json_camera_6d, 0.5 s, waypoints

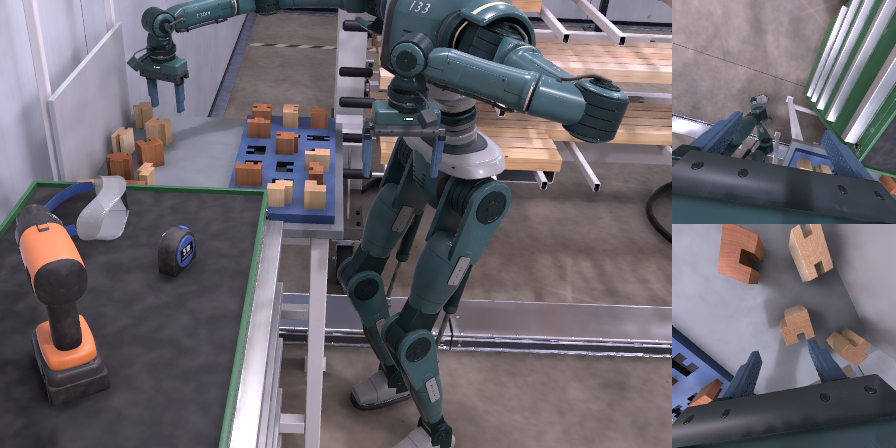R -419 -297 1843, -2 83 56, -92 -24 32, 65. L 114 -97 1310, -5 85 52, -100 0 -9, 110. Base. Camera 825, 4 -85 -52
{"right": {"position": [-0.419, -0.297, 1.843], "rotation": [-0.399, 0.504, -0.766, -0.917, -0.238, 0.320], "gripper": 0.065}, "left": {"position": [0.114, -0.097, 1.310], "rotation": [0.078, 0.521, -0.850, -0.996, 0.002, -0.090], "gripper": 0.110}, "base": [0.000, 0.000, 0.000]}

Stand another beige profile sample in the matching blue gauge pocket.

{"right": {"position": [-0.444, -0.290, 1.845], "rotation": [-0.279, 0.490, -0.826, -0.959, -0.184, 0.215], "gripper": 0.065}, "left": {"position": [0.114, -0.097, 1.310], "rotation": [0.078, 0.521, -0.850, -0.996, 0.002, -0.090], "gripper": 0.110}, "base": [0.000, 0.000, 0.000]}
